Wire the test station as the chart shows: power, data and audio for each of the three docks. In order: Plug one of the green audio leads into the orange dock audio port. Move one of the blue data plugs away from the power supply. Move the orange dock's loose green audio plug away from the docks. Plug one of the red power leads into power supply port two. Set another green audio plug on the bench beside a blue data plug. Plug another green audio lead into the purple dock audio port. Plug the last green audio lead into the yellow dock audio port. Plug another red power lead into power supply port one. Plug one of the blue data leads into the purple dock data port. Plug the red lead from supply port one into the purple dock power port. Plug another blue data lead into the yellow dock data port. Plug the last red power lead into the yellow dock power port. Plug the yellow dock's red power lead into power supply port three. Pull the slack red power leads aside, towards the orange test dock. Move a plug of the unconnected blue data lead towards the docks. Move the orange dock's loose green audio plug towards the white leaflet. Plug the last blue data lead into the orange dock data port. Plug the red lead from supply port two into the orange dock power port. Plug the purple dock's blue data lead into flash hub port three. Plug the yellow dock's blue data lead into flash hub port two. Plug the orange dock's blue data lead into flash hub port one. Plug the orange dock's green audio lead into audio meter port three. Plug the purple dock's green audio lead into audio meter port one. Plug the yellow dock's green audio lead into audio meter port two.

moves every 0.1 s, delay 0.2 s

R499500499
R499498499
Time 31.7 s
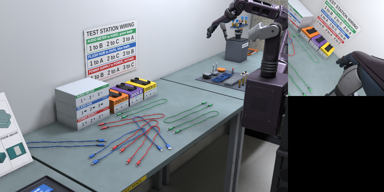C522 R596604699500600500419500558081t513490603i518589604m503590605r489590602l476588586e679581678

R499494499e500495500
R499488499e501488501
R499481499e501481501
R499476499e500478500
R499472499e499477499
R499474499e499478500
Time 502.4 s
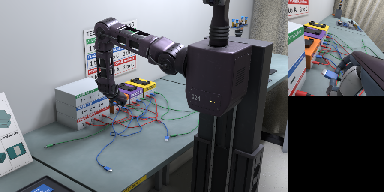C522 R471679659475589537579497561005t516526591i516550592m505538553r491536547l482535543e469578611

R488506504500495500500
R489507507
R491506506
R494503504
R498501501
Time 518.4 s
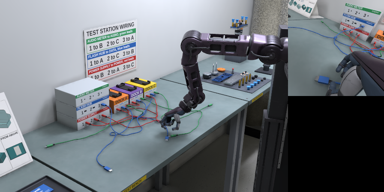C522 R534694623483589458407500537015t514520591i514558592m505537562r491534555l482533550e555593622

hold
R499502498
R497506495
R495511492500501500500
R494514491
R496515492500501500500
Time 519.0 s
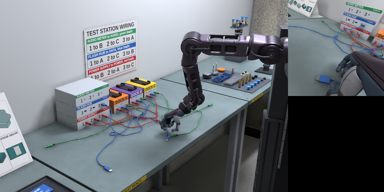C522 R533696622483589458407500537015t514520591i514558592m505537562r491534555l482533550e556594622

R498513495
R500509498
R501506499
hold
hold
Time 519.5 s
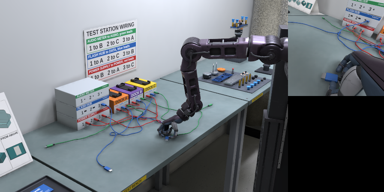C522 R531703619483589458408500538015t514520591i514558592m505537562r491534555l482533550e556600623

hold
Rt500505500i500495500
R501501499
R501500499
Ri501495500
Ri501495500
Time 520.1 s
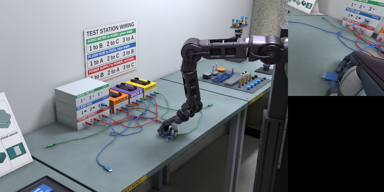C522 R531703620483589458408500538011t515523591i514555591m505537562r491534555l482533550e556600623

Rt499498500i500495500
Rt500499499i500499499
Rt500503498i500498498m500500498r500500499l501500499
Rt500505498i500497498m500500497r500500498l501500498
Ri501496499
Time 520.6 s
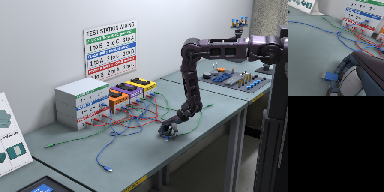C522 R531703619483589458408500538008t515523591i515551592m505537562r491534555l482533550e556600623

Rt500502500i501497500m500500497r500500498l500500498
R501500500r500500498l500500498
Ri500498499m500500497r500500498
Rr500501498l500501499
hold
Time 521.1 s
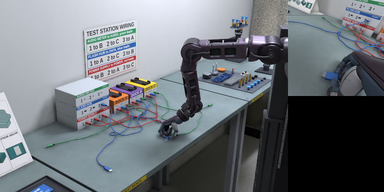C522 R531703620483589458408500538006t515525590i516550592m505537558r491534552l482533547e556600623

hold
hold
Rt500502499i501496499
Rt500503499m500500499r500500499l500500499
Ri501495498r500500498
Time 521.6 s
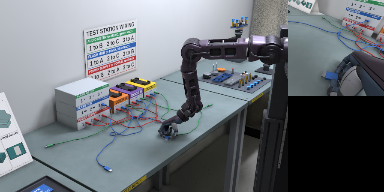C522 R531703620483589458408500538006t515525590i515551591m505537556r491535551l482534546e556600623

Rt499504498m500500498l500501498
Rt499505498r500501498
R500499499t500507497i501492496m500501498
R500496499l500500499
R501490499t500506498i501493497r500501499
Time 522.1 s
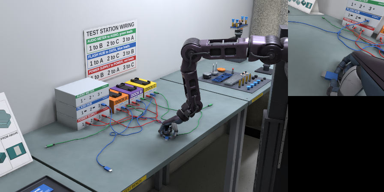C522 R531703620483589458408500538006t515525590i516550592m505537554r492535548l481535544e556600623

R501482499t500504499i501496499
R501475499l501500500
R501470499m500500501r500499501l501500501
R501474499i500496498
R501481499
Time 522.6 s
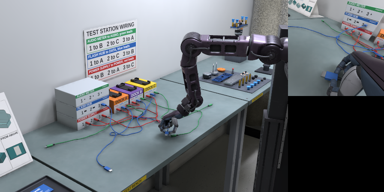C522 R531695620483589458408500538006t515525591i516550592m505538553r492536547l482535543e555594622

R501490499
hold
hold
hold
B501499499
B505497496
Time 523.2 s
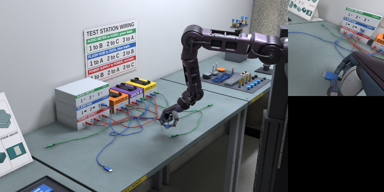C522 R531689620483589458408500538006t515525591i515550592m505538554r492535548l482535544e555586620

R500499499 B512494490
B520490484
B527486479
B533482474
B539479468
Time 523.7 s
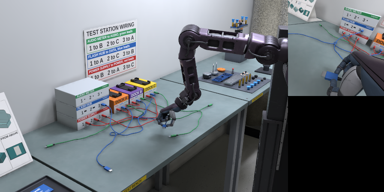C522 R527688620481589458409500541006t515525591i515550592m505538554r492535548l482535544e552586619

B544476464
B549473460
B554471457
B557469454
B559467452
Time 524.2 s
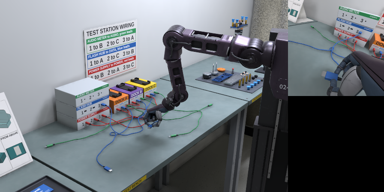C522 R510688620476589461415500553006t515525591i515550592m505538554r492535548l482535544e537586617

B560466450
B562465449
B561466450
B561466451
B559467452
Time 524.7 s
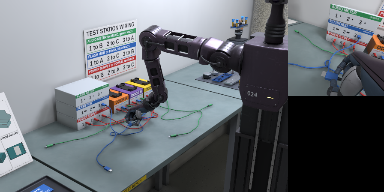C522 R488688624469589467427500568006t515525591i515550592m505538554r492535548l482535544e513586616

B556469454
B554470456
B550472459
B545475463
B539479468
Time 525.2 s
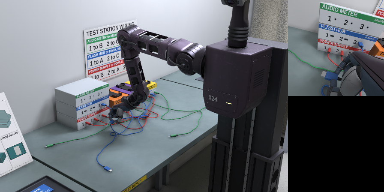C522 R467688632464589473440500580006t515525591i515550592m505538554r492535548l482535544e491586619

B533482474
B527486479
Rt499504498m500499501 B521490483
B514493489
B506497495
